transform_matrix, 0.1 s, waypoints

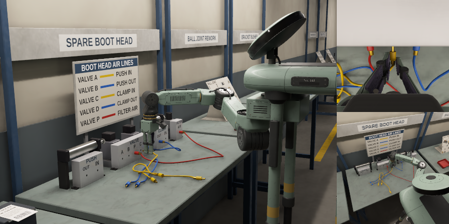R 731 -21 51, 3 0 -100, -1 -100 0, 13. Base. Camera -247 1622 576, 46 -87 -18, -88 -47 -2
matrix: 0.999 -0.006 0.035 0.731 -0.006 -1.000 0.000 -0.021 0.035 0.000 -0.999 0.051; gripper: 0.013
base: 0.000 0.000 0.000

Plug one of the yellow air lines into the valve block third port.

matrix: 0.999 -0.004 0.034 0.748 -0.004 -1.000 0.000 -0.021 0.034 0.000 -0.999 0.052; gripper: 0.000
base: -0.001 -0.001 0.000
